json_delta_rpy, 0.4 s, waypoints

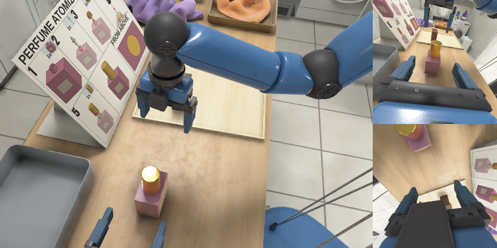R 564 -29 141, 0 0 -100, 100 -10 0, 94. L 546 204 112, 5 -97 -24, -100 -5 0, 93. Base. Camera 423 382 703, 13 -58 -80, -96 -29 5

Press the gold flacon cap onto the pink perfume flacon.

{"right": {"position": {"x": 1.0, "y": -4.1, "z": 0.7}, "rotation": {"roll": -0.1, "pitch": 0.0, "yaw": -0.1}}, "left": {"position": {"x": -0.4, "y": 1.8, "z": 2.7}, "rotation": {"roll": -0.2, "pitch": 0.0, "yaw": -0.1}}, "base": {"forward": 0.2, "left": -0.1, "turn_left": 0.0}}
